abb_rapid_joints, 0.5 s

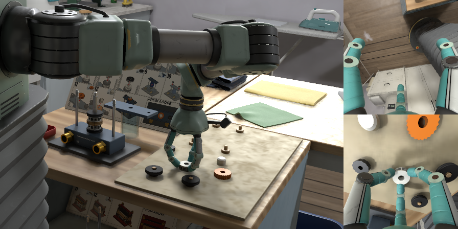R joints 90 65 -114 102 -117 78 38, 442 -406 885, 0 0 -100, -92 38 0, 29, tips 0 -21 146, 20 12 146, -20 11 146. L joints 112 59 -83 125 -113 131 -68, 360 275 1176, 0 0 -100, 0 -100 0, 142, tips 0 82 147, 71 -41 147, -71 -41 147. Torso joints 425. Base. Camera -762 -519 1429, 94 12 -33, 15 -99 7
T_ROB_R: MoveAbsJ [90.0,65.1,-114.1,101.6,-117.4,78.2,37.9], vmax, fine, tool0;
T_ROB_R: g_MoveTo 29.2;
T_ROB_R: Set_thumb [0.0,-21.4,146.1];
T_ROB_R: Set_index [20.4,11.6,146.1];
T_ROB_R: Set_middle [-20.1,11.2,146.2];
T_ROB_L: MoveAbsJ [112.5,59.1,-83.5,124.7,-113.0,130.9,-68.3], vmax, fine, tool0;
T_ROB_L: g_MoveTo 142.1;
T_ROB_L: Set_thumb [0.0,82.0,146.6];
T_ROB_L: Set_index [71.1,-41.0,146.5];
T_ROB_L: Set_middle [-71.1,-41.0,146.5];
Set_torso [424.8];
Set_base [0.0,0.0,0.0];

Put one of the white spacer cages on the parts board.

T_ROB_R: MoveAbsJ [89.9,65.3,-114.1,101.6,-117.5,78.1,37.8], vmax, fine, tool0;
T_ROB_R: g_MoveTo 41.5;
T_ROB_R: Set_thumb [0.0,-28.6,146.5];
T_ROB_R: Set_index [26.2,15.1,146.3];
T_ROB_R: Set_middle [-26.0,14.7,146.6];
Set_base [0.1,0.2,0.0];
